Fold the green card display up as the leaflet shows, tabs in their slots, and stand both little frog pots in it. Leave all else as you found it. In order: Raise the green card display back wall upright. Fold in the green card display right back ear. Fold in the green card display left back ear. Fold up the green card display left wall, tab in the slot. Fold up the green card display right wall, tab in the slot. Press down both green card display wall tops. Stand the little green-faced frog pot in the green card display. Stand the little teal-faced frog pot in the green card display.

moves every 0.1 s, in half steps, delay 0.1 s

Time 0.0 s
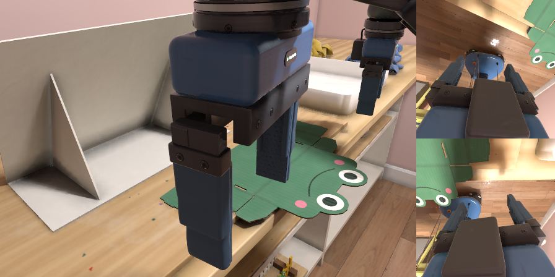C527 R580560396500600500554500584094e621508327 L508539296500600500553500585094e556506237

hold
B501499501
B505495502
R500500500 L500500500 B510491504
B514486506
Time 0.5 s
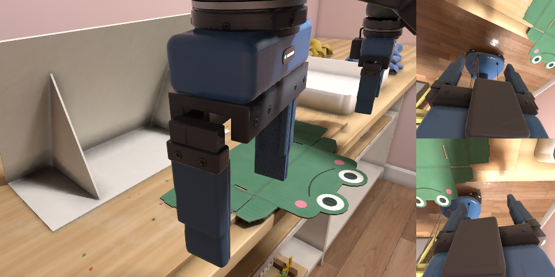C527 R579559397500600500553500585094e620508328 L507539297500600501553500585094e555506238

B518482508
B523478510
B527476511
B529473513
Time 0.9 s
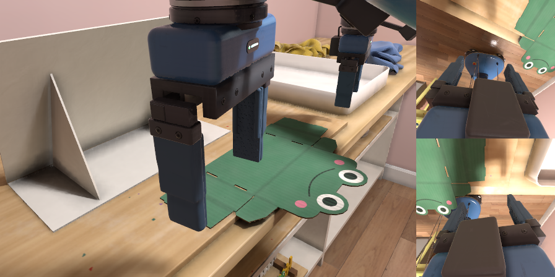C527 R572559408500600500551500586094e616508339 L503539306500600500551500586094e553506247

B531470514
B533468515
B535468515
B535467515
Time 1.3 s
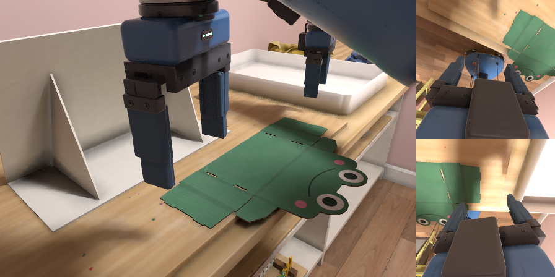C527 R560559424500600500547500588094e607508356 L495539319500600500547500588094e548506262

B535467515
B534468515
B534469515
B531471514
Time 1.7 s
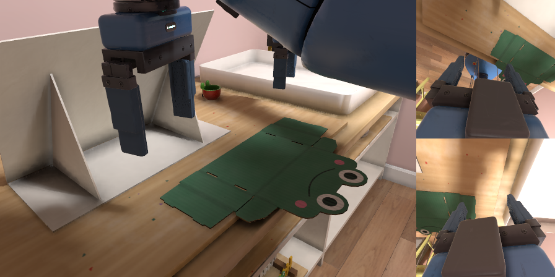C527 R546560441500600500543500590094e596508376 L486539333500600500543500590094e541506278

B528473512
B525476511
B521480509
B517484507
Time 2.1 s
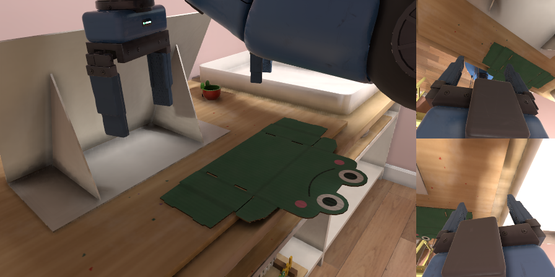C527 R534560454500600500539500592094e586508391 L478539344500600500539500592094e535506292

B512488506
B508492504
hold
hold
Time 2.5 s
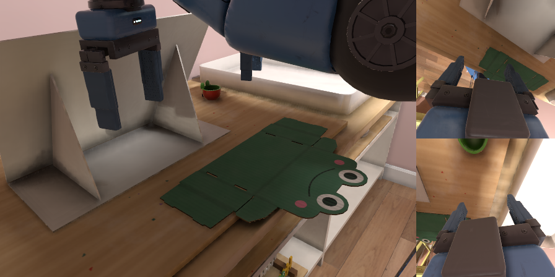C527 R529560459500600500538500592094e581508398 L475539348500600500538500592094e532506298

hold
hold
hold
hold
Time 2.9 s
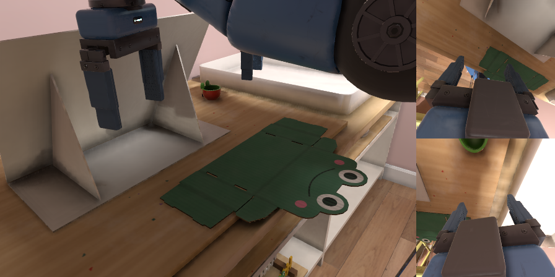C527 R529559459500600500538500592094e581508398 L475539348500600500538500592094e532506298

R505502482500494500466 L507506509502494498460
R513504459502486502500 L519512515502486496460
R523506438504478502500 L528518522504478496460
R528506422504472502500 L534522529506472494500
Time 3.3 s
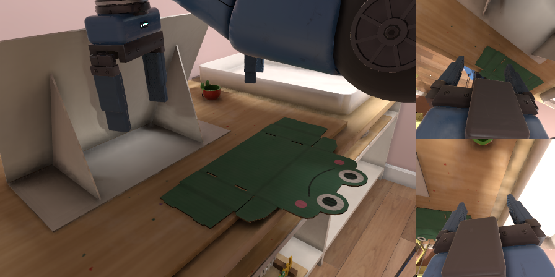C527 R531560453499600501531499595094e584510395 L478541351502600502531498595088e533506298

R529508412504468502500 L538524533507468492460
R531510410504466504500 L537526535505466492463
R531510410504466502500 L539528537505468492500
R531510410504468502500 L539528537505468492500
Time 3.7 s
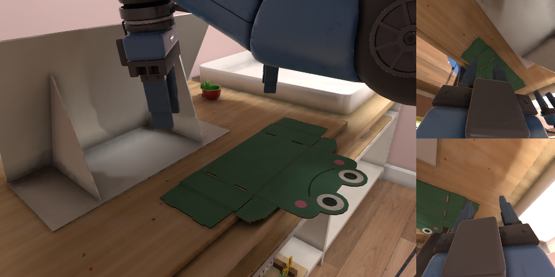C527 R538562434496600504507496600060e596515379 L486547358506600506507493600031e536507299

R531510408504468502500 L539528537507466490500
R531510408504466502500 L539526535505466490500
R531510408504466502500 L539526535505468490500
R531510408504468500500 L537526537505468490500
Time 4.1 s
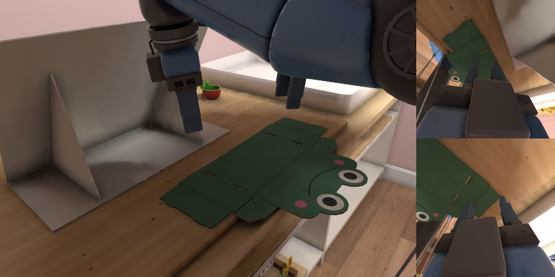C527 R545564414493600507482492598060e612516365 L494553366511599512481491598030e539508299

R531510410504468500500 L537526537503468488500
R529510410506466502500 L539528535503468488500
R529510408506466502500 L539528537503468488500
R531510408506468500500 L539526537503468488500
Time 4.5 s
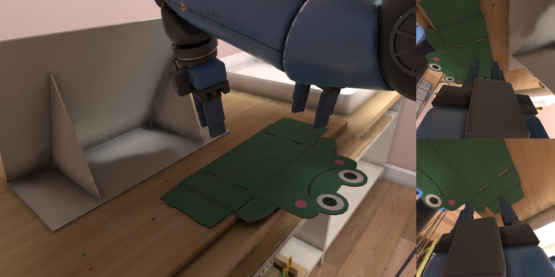C527 R552566393490599509457487590060e630512360 L503560374515597517456491590030e541508300

R531510408504468500500 L537526535503468488500
R529510410504468500500 L537526535501468488500
R527510414506470500500 L535526535501470488500
R524510422506472500500 L532522533501474488500
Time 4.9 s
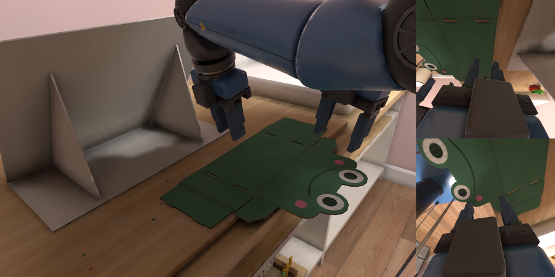C527 R559568373488599512437483576060e645508371 L511566382520596522435496576030e543508302

R519508439502478500500 L524516524501480490500
R513506457500486500500 L517510515500486494500
R506502476500492500500 L510506507500492496500
hold
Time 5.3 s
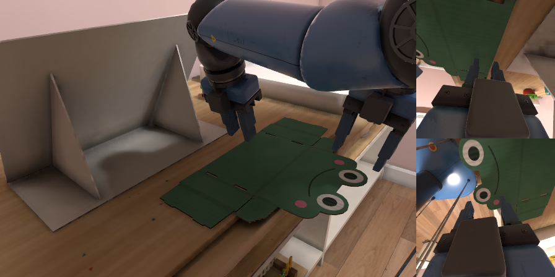C527 R563570362485598513427481565060e644506387 L516569387522594525425500566030e544508304

hold
hold
hold
R500516500 L500518500
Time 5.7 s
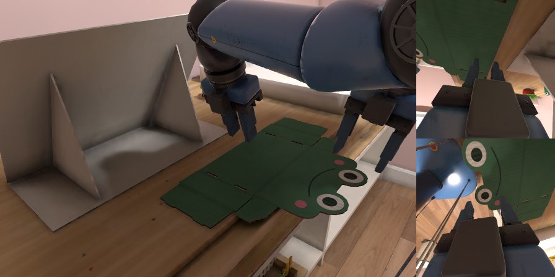C527 R563570362485598512426481565060e643506388 L516569387523594525425500566030e544508304

R500532500 L500534500
R500536500 L502538500502500500500
R500534502 L502534500
R500528502 L502528498
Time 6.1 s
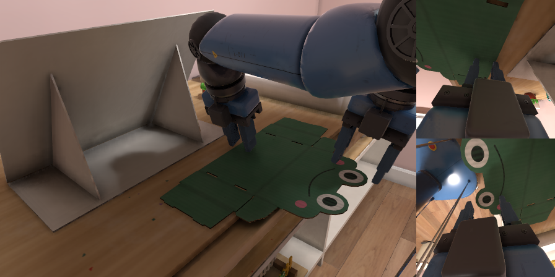C527 R563576362486598512426481565060e643506387 L517576387523594526425500566030e544507304

R498520502 L500520500
R496510504
R491504509
R487500511
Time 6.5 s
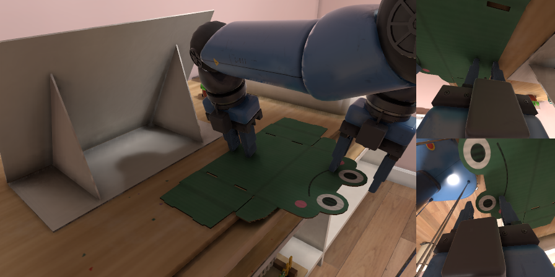C527 R562580362485598513426481565060e642507386 L517578387523594527425499566030e543507305

R487498509
R492488505
R494476506
R492468505500502500500
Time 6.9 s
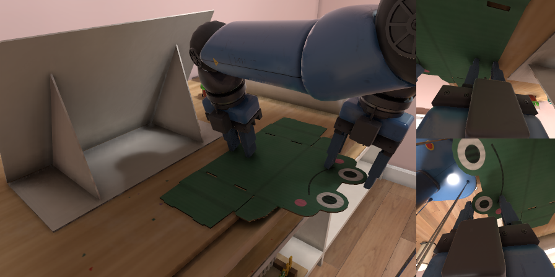C527 R561578364486598512426481565061e642507384 L517578387522594526425499566030e543507305

R489462507 L502514498
R485454511
R479448514498500502500
R470444520490500503500
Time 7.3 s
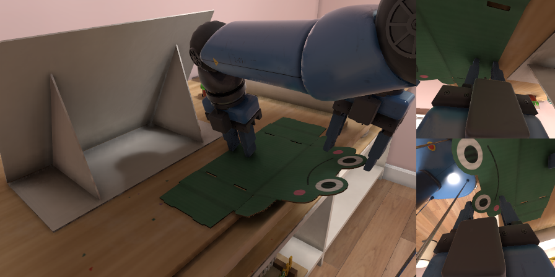C527 R559569365487598512426482565061e643507382 L516578387522594527425499566030e543507305

R462444525484498505500
R454452531480498504500
R449462536478500504500
R445470542478500504500
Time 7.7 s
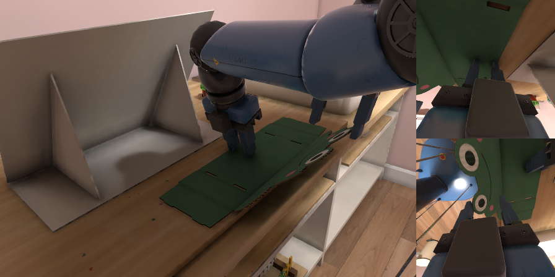C527 R552558370486599498426491566061e641509371 L516578388522594527425499566030e543507305

R447476542480498504500
R457482535484498503500
R472486524486500503500
R485492513492500501500
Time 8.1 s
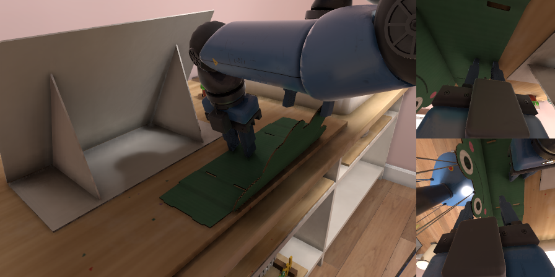C527 R542553377484597483425499566060e627513363 L516578388522594527425499566029e543507305

hold
hold
hold
R498500502500500500460
R498500502500500500460
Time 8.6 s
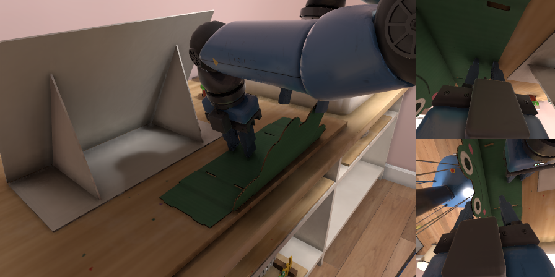C527 R542553378483597481425500566060e624514363 L516578388522594527425499566030e543507305

R498500502500500500460
R498500502500500500460
R498500502500500500460
hold
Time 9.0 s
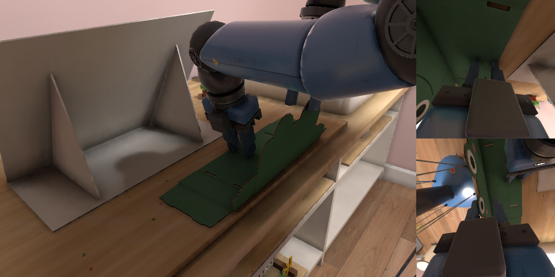C527 R541552378483597481425500566026e624514363 L516578388522594527425499566030e543507305

hold
hold
R500502500
hold
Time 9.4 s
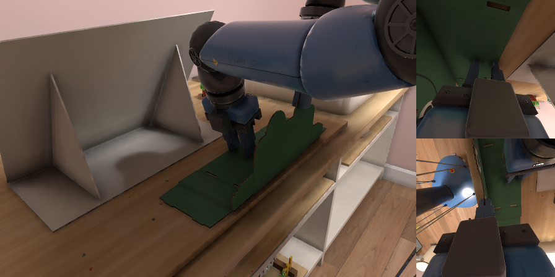C527 R541552379483597481425499566001e624514363 L516578388522594526425499566030e543507305

hold
L502492498498500500530
R498502502 L498472494
R489502507 L477454484
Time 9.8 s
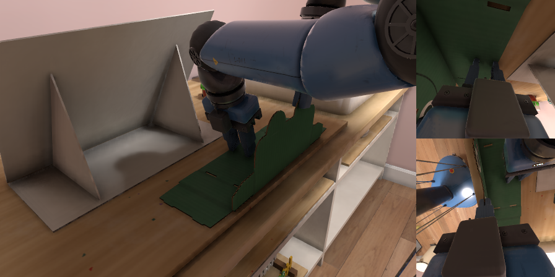C527 R541552378482597481425499566001e625514363 L517577387523594526425500566030e544507305

R481502515 L454450466
R483502511 L442454449
L439462435
L450468422
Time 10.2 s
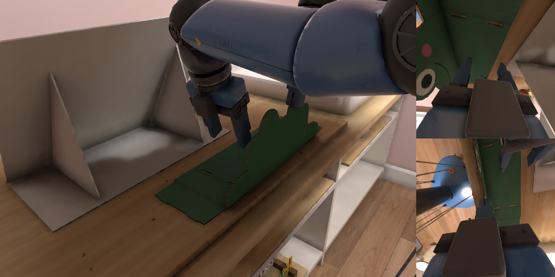C527 R539552381483597481425500566001e621515364 L508567380522594526425500566060e542508301

R500502500 L467474411
L489484405
L514492403
L537500409
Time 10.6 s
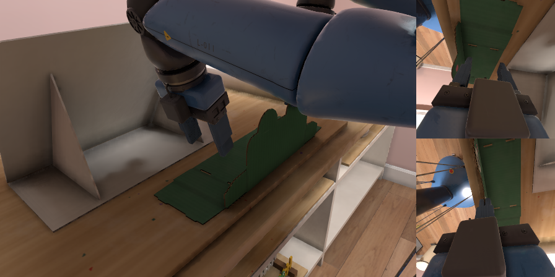C527 R538552381483597481425500566001e621515364 L501561361522594526425499566060e544512290

L553506416
L560510426
L561512440
L551510458
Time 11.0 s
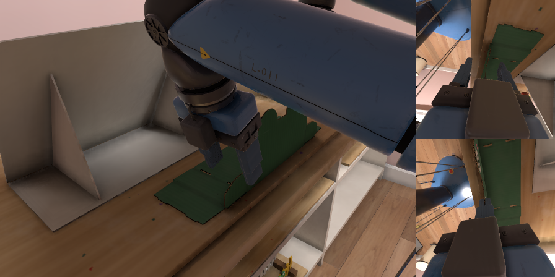C527 R538552381483597481425500566001e621515364 L511562343522594526425499566060e558516276

L536506473
L519504485
hold
hold
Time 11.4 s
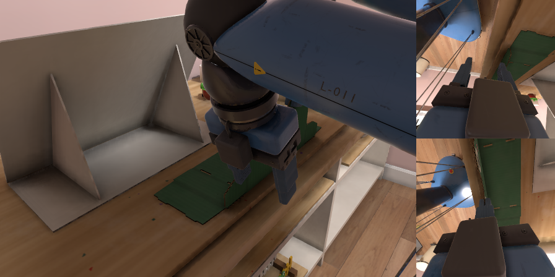C527 R538552381483597481425500566001e621515364 L519564336522594526425500566060e566516269

hold
L500516506
L499534512
L493542517
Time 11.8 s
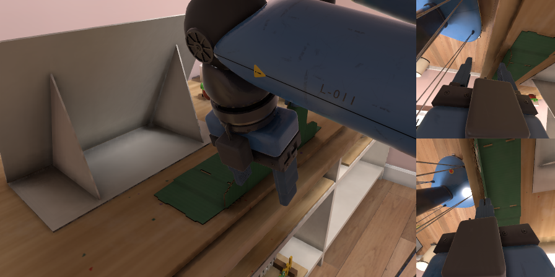C527 R538552381483597481425500566001e621515364 L519565336522594526425500566060e566516269

L484540525
L473524532
L469510540
L472502548
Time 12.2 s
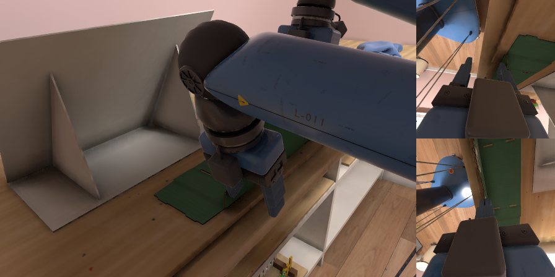C527 R538552381483597481425500566001e621515364 L516573341523594525425500566059e562516273

L482500551
L504500550
L523500546
L530498532
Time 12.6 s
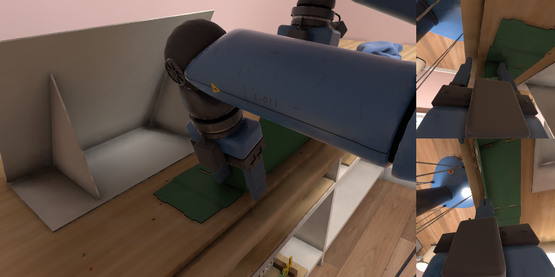C527 R538552381483597481425500567001e621515364 L513573352523594525425500566059e555515280

L528498522
L517500511
hold
hold
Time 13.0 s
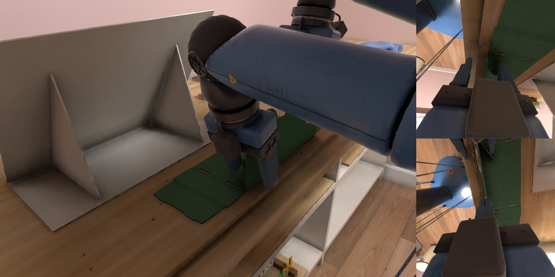C527 R538552381483597481425500566001e621515364 L518573357522594525425500566060e556515281

L500500500500500500460
L500500500500500500460
L500500500500500500460
hold
L500500500500500500460
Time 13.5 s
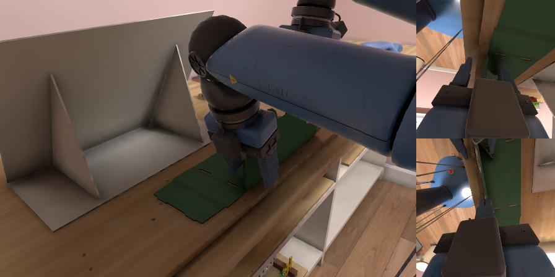C527 R538552381483597481425500566001e621515364 L518573357522594526425500566057e556515281

L500500500500500500460
L500500500500500498472
hold
L502498498500502500500
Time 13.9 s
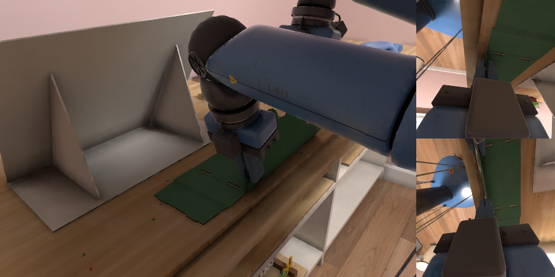C527 R538552381483597481425500566001e621515364 L518573358522594526424500566008e556515281

hold
hold
hold
R498502500500500500540
R498502500500500500540
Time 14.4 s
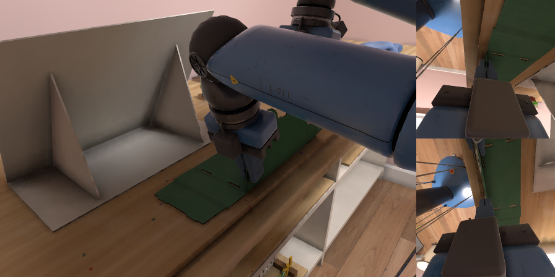C527 R538552380483597480425501567001e621515364 L518573358522594526424499565007e556515280

R498502502502498502540
R500502500502498502537
R500500500500500500500 L500500500
hold
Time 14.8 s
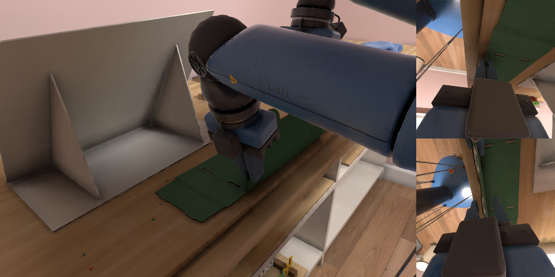C527 R538553381483597481425500566041e621515364 L518573357522594526425499566006e556515281

hold
hold
R508504507498502500500
R520510522496506498500
R535518537492512495500
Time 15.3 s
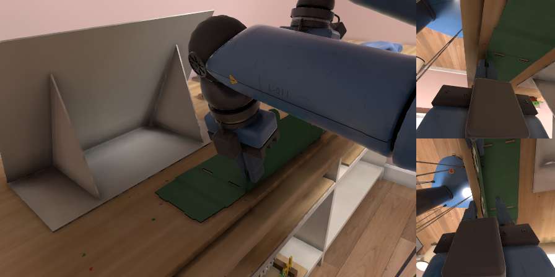C527 R539553381483597480425501567044e621515364 L518573357522594526425500566006e556515281

R545526546490514493500
R548528550488516493500
R548528552488516493500
R544530550491520491500
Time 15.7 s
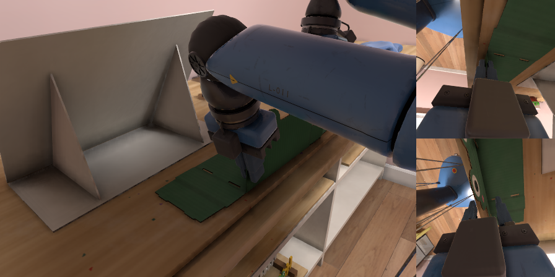C527 R548558391485596475433509573044e620514359 L518573357522594526425499566006e556515281

R537534543493524491500
R525542534493526491500
R514554523495526492500
R505552518497528492500
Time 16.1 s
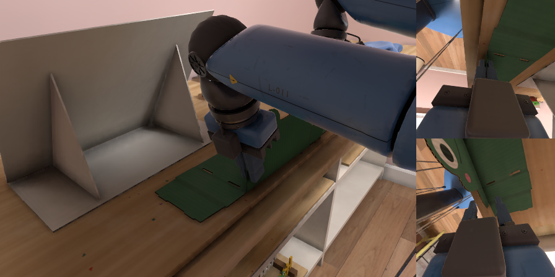C527 R556566400485594470447518583044e616515357 L518573357522594526425499566006e556515281

R498538522497530490500
R492520527497532488500
R486510527499532488500
R482504523497532488500
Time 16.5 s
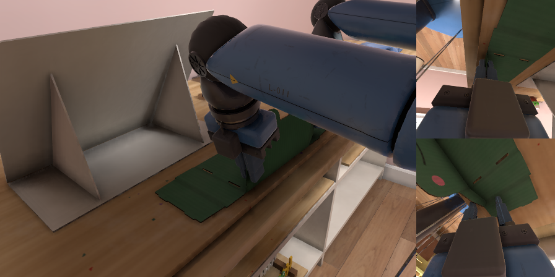C527 R555575405486594470469525592044e613515360 L518573358522594526425499566006e556515281

R477502518497534490500
R473500512495534490500
R472500500493532487500
R473500492493532485500
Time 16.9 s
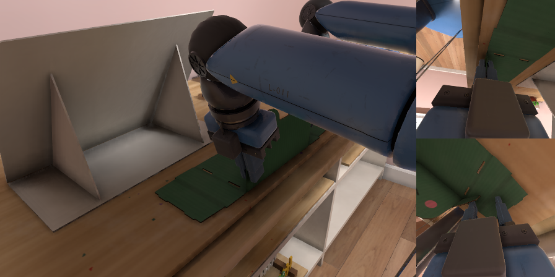C527 R551575409487595471495529596044e610516365 L518573357522594526425499566006e556515281

R471500486493532485500
R475500480491530485500
R482500477491530485500
R488500475493532483500
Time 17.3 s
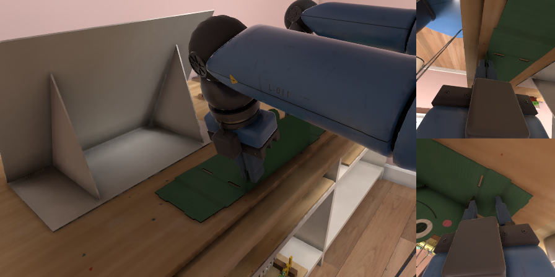C527 R545576406490594468521533592044e607516369 L518573357522594526425499566006e556515281

R492500473493532483500
R498500472491530485500
R502500470491528485500
R506498472495524486500
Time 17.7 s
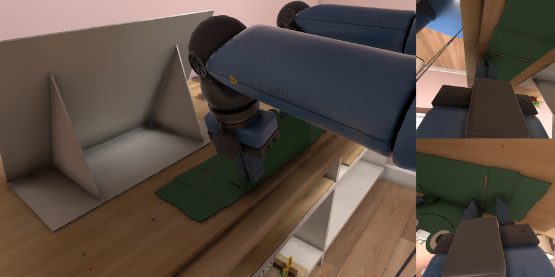C527 R543576400494593465547534582044e607516369 L518573357522594526425499566006e556515281

R506498478497518490500
R505498484496512494500
R505500486496510494500
R505500486498508494500
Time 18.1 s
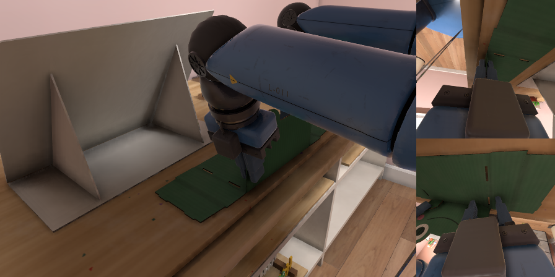C527 R544576395497593462561532573044e608516368 L518573357522594526425500566006e556515281

R505500490498506496500
R502500500500504500500
R499500514502502502500
R500498532506502506500
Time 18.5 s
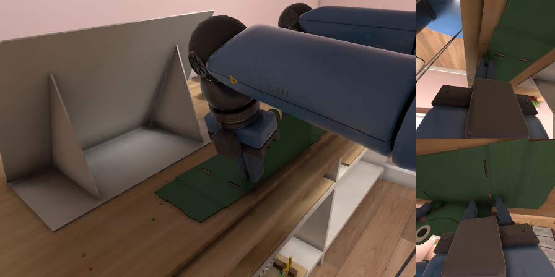C527 R545576393497592462565531569044e609516367 L518573357522594526425500566006e556515281

R506494551509502511500
R518486554511502511500
R531474544513502509500
R534458533512502507500
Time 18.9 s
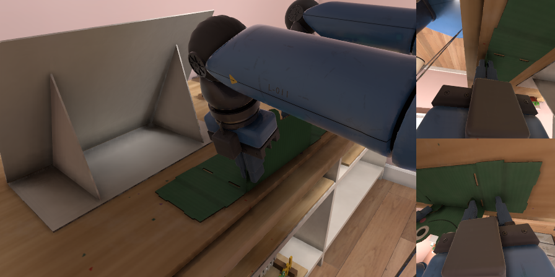C527 R546574403490594467564531570044e609516366 L518573357522594526425500566006e556515281

R524440522
R530452532506502500500
R548490558508506501500
R559522571510508501500
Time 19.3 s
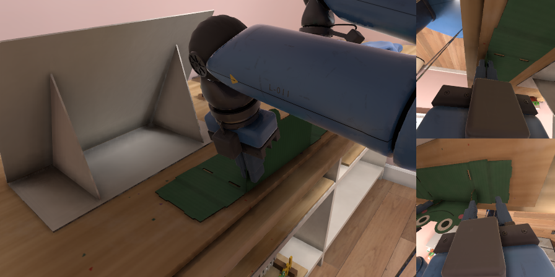C527 R553564410486596474564529571044e611516364 L518573357522594526425499566006e556515281

R555536570512506501500
R546538558510506499500
R533532541508504499500
R520520526
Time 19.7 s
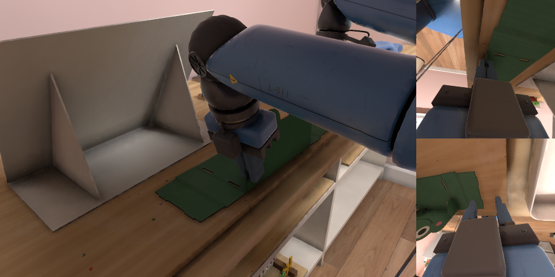C527 R565570424484597481568525569044e609516364 L518573357522594526425500566006e556515281

R507508511502502500500
hold
hold
hold
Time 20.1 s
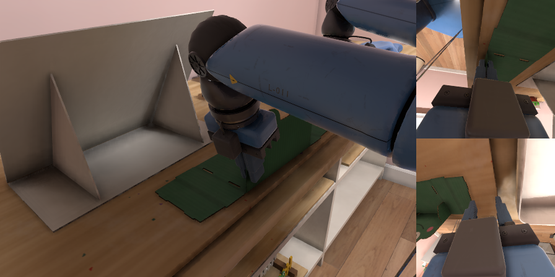C527 R567573428484597483569523569044e608516364 L518573357522594526425499566006e556515281

R492504497 L498498498507500490500
R485506493500498502500 L496496496515500483500
R481502486498498504500 L494496496517500481500
R481496483 L496496496515500483500
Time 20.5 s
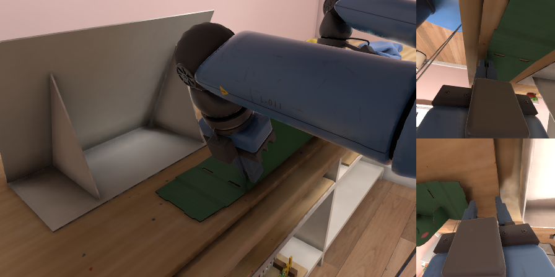C527 R565574427483597483568524569044e608516364 L517573357529590533425500566006e555515280

R483484483 L498498498
R483472483 L502500500500498502500
R485466483504500494500 L504502500497498512500
R483468481509500491500 L506502500499498516500
